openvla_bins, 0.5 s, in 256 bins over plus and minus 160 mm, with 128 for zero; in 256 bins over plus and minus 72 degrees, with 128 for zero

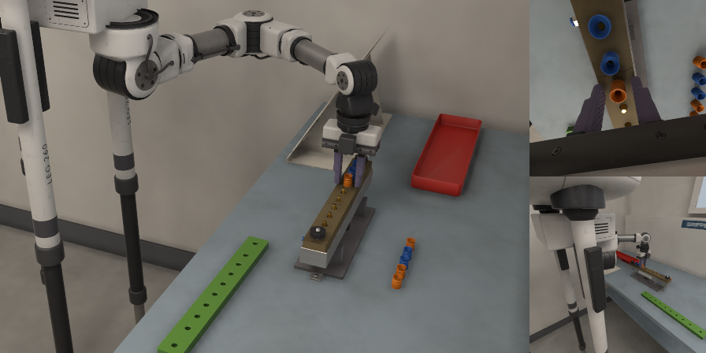R 175 4 1434, -2 88 48, 93 19 -31, 33. Base. Camera 797, 3 -88 -47

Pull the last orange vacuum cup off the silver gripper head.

131 117 121 128 128 128 0 128 128 128
